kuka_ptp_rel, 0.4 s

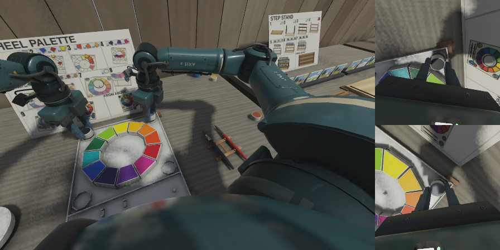R joints 88 47 -84 103 -94 86 23, 487 -190 36, 13 8 -99, 54 -84 0, 35. L joints 106 6 -115 63 -65 78 99, 549 23 40, 0 0 -100, 74 -67 0, 35. Torso joints 273. Base. Head -39 46. Camera 92 -51 382, 54 -44 -72, -63 -78 0

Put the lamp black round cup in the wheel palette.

R: GRIP(31.5)
L: PTP_REL {A1 -0.25, A2 -0.10, A3 -0.04, A4 -0.65, A5 -0.04, A6 0.07, A7 -0.48}
L: GRIP(30.9)
